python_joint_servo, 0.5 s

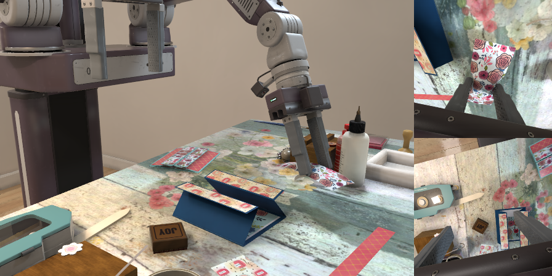R joints 11 19 105 0 56 -11, 407 -252 257, 0 0 -100, 0 100 0, 110. L joints -20 71 55 5 28 -9, 639 -32 78, 40 -18 -90, 42 91 0, 40. Torso joints 655. Camera 847 -692 315, -54 80 -27, 83 56 0
right.servo_j([0.184, 0.327, 1.834, 0.000, 0.981, -0.184])
right.gripper.move(0.110)
left.servo_j([-0.345, 1.236, 0.960, 0.084, 0.495, -0.150])
left.gripper.move(0.040)
torso.move(0.655)

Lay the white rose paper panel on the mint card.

right.servo_j([0.184, 0.328, 1.833, 0.000, 0.981, -0.184])
left.servo_j([-0.350, 0.942, 1.386, 0.177, 0.498, -0.404])
